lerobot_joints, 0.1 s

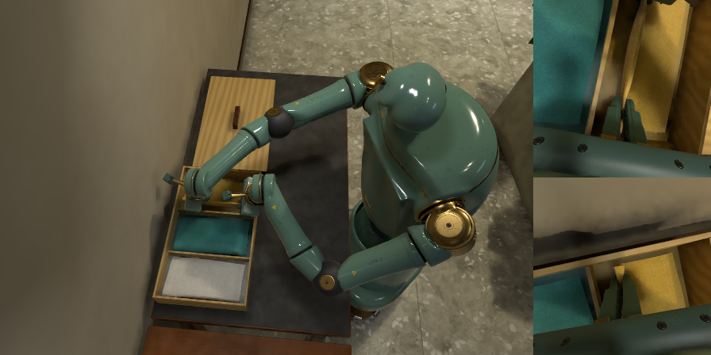R joints 93 -1 -76 35 84 -106 86, 715 -123 828, 23 -28 -93, -32 -93 20, 5. L joints 76 6 -67 89 80 -101 86, 562 -72 829, 30 -30 -90, -32 -93 21, 6. Torso joints 211. Base. Camera 614 505 1958, -12 -50 -86, -97 23 0
{"right_j1.pos": 93.3, "right_j2.pos": -1.4, "right_j3.pos": -76.2, "right_j4.pos": 34.6, "right_j5.pos": 84.4, "right_j6.pos": -105.9, "right_j7.pos": 86.1, "right_grip.pos": 4, "left_j1.pos": 75.8, "left_j2.pos": 6.3, "left_j3.pos": -66.9, "left_j4.pos": 88.6, "left_j5.pos": 80.3, "left_j6.pos": -101.0, "left_j7.pos": 85.6, "left_grip.pos": 6, "t1.pos": 211.1, "forward.pos": 0.0, "left.pos": 0.0, "turn_left.pos": 0.0}

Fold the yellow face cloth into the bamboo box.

{"right_j1.pos": 93.3, "right_j2.pos": -1.4, "right_j3.pos": -76.2, "right_j4.pos": 34.5, "right_j5.pos": 84.3, "right_j6.pos": -105.8, "right_j7.pos": 86.0, "right_grip.pos": 20, "left_j1.pos": 75.8, "left_j2.pos": 6.5, "left_j3.pos": -66.9, "left_j4.pos": 88.7, "left_j5.pos": 80.3, "left_j6.pos": -100.9, "left_j7.pos": 85.6, "left_grip.pos": 20, "t1.pos": 211.0, "forward.pos": 0.1, "left.pos": 0.2, "turn_left.pos": 0.0}
